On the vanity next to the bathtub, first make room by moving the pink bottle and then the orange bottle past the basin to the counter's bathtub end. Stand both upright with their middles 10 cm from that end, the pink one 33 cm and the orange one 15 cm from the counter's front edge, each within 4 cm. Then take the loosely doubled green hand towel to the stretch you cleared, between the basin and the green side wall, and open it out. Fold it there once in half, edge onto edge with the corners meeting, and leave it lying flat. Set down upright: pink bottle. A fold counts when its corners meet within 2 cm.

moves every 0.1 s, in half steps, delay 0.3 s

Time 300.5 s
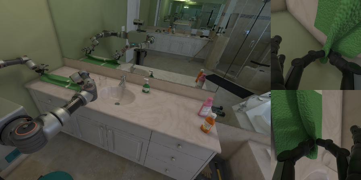C535 R373675521485566574516428567000t500489643i523578645m500507643r477587641e433625414 L245675564478565573489573433000t500530645i523423645m500513639r477423645e229615447

Li500498499r500498499
Li500498499r500498499
hold
hold
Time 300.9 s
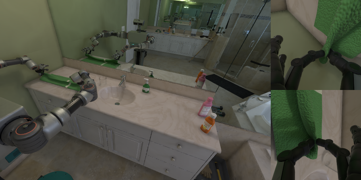C535 R373675522485566574516428567000t500489643i523578645m500507643r477587641e433625414 L245675564478564573489573433000t500530645i523424646m500512639r477424646e229615447

hold
hold
hold
hold
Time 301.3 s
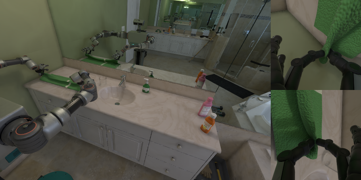C535 R373675522485566574516428567000t500489643i523578645m500507643r477587641e433625414 L245675564478564573489573433000t500530645i523423645m500512639r477423645e229615447

hold
hold
hold
Lr500499500
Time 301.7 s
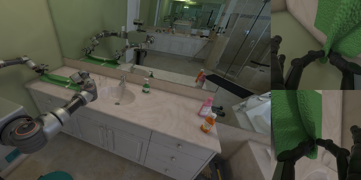C535 R373675522485566574516428567000t500489643i523578645m500507643r477587641e433625414 L245675564478564573489573433000t500530645i523423645m500512639r477423645e229615447

hold
hold
hold
hold
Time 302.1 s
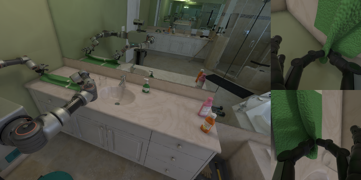C535 R373675522485566574516428567000t500489643i523578645m500507643r477587641e433625414 L245675564478564573489573433000t500530645i523423645m500512639r477422645e229615447

hold
hold
hold
hold
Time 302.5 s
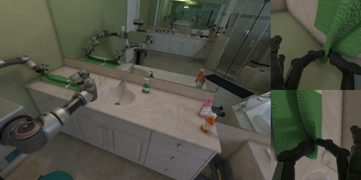C535 R373675522485566574516428567000t500489643i523578645m500507643r477587641e433625414 L245675564478564573489573433000t500530645i523423645m500512639r477422645e229615447

hold
hold
hold
hold
